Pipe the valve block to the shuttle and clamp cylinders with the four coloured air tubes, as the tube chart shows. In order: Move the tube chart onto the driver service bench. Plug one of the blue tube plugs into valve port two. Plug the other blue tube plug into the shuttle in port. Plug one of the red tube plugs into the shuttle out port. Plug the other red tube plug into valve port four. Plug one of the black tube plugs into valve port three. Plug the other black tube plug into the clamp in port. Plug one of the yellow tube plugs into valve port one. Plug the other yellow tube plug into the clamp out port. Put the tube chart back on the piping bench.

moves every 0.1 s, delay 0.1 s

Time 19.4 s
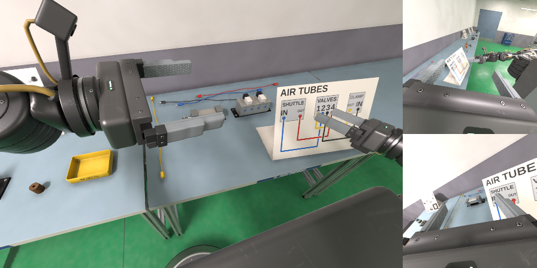C549 R589577337442513580579533552110e653555223 L505534303592512538537509408110e381540289 E482550

hold
R500497500 L500497500
R500490500e500490500 L500490500e500490500
R500481500e500481500 L500481500e500481500
R500475499e500475500 L500475499e500475500
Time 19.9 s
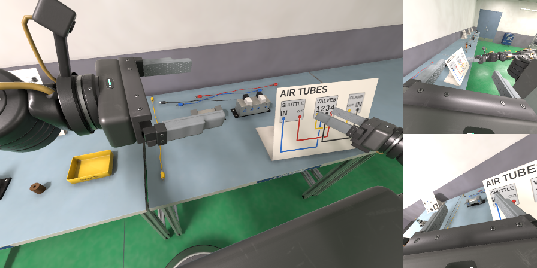C549 R589577337442513580579533552110e653555223 L505534303592511538537509408110e381539289 E482550

R500476499e500477500 L500476499e500476500
R500479500e500480500 L500479500e500480500
R500487500e500486501 L500487500e500487501
hold
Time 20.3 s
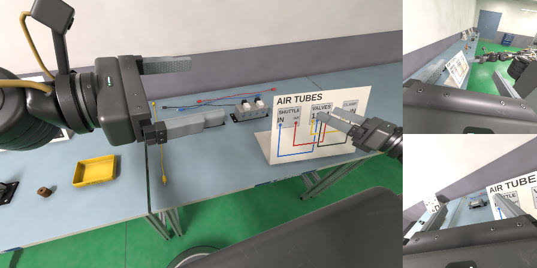C549 R589577337442514580579533552110e653555224 L505534303592512538537509408110e381539289 E482550

hold
hold
hold
hold
R499500500
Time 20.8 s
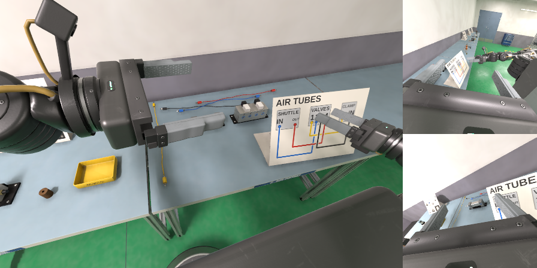C549 R589577337442513580579533552110e653555223 L505534303592512538537509408110e381539289 E482550

R498500501500499499500
R496502503500497498500
R494504506499495497500
R490507509498492495500e507499523
R486509512497490493500e509498530
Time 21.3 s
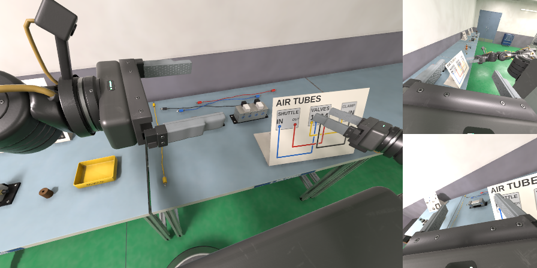C549 R587578339439516577578531555110e655554229 L505534303592511538537509408110e381539289 E482550

R483510514498487491500e510497536
R480511516497485490500e510493544
R477511517497483489500e508495551
R474511519496482489500e506494559
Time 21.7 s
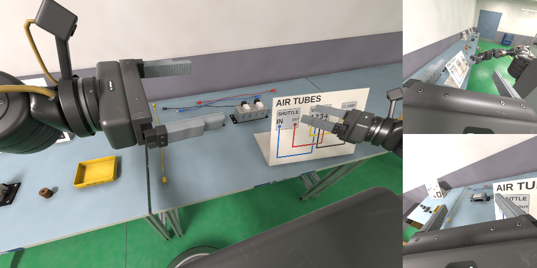C549 R580582344428527564569524568110e658552246 L505534303592512538537509408110e381539289 E482550

R471510520497481488500e503494564
R468509519496480488500
R465507519496480488500
R463504518496480489500
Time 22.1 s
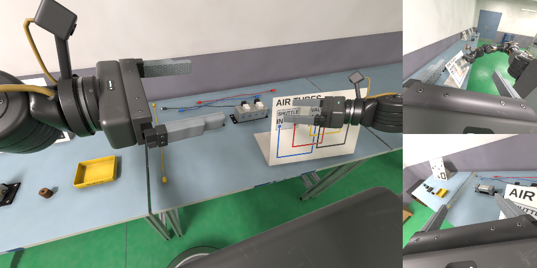C549 R568586352419542541552518584110e658550273 L505534303592512538537509408110e381539289 E482550

R460501516496480490500 L499500500
R458499513496480491500
R455496509496481492500
R454494506495482494500
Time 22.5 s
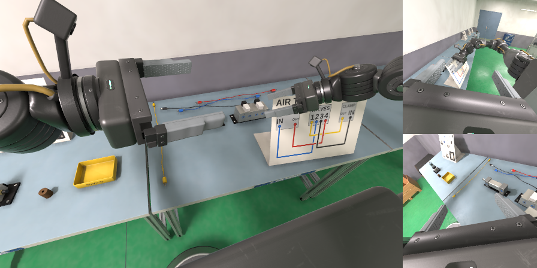C549 R552587358417554516529517594110e649549300 L505534303592512538537509408110e381539289 E482550

R455492502495483495500e464500557
R456491499495483495500e460501554
R459491495495485496500e461503546
R462490493495487497500e463501539
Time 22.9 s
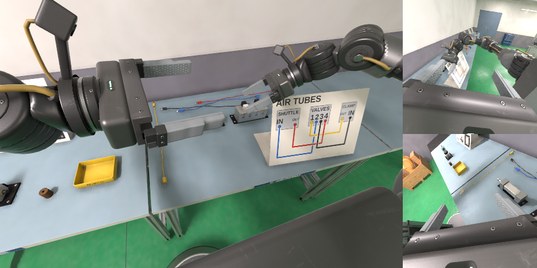C549 R535584359421560492508523597110e634550321 L505535303592512538537509408110e381540289 E482550

R466490491495488498500e466500533
R471491491496490498500e469500527
R476492491496491499500e473500521
R481494493497494499500e478503516
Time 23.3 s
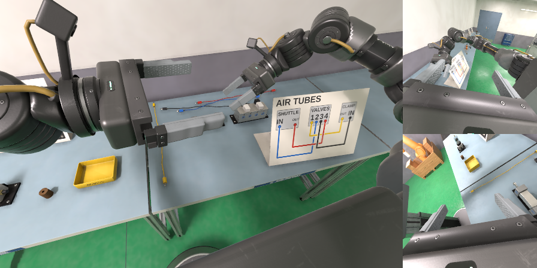C549 R522581356425562476493529596110e621550333 L505535303592511538537509408110e381540289 E482550

R487495495497496499500
R493497497499498500500
hold
R500500499500499500500
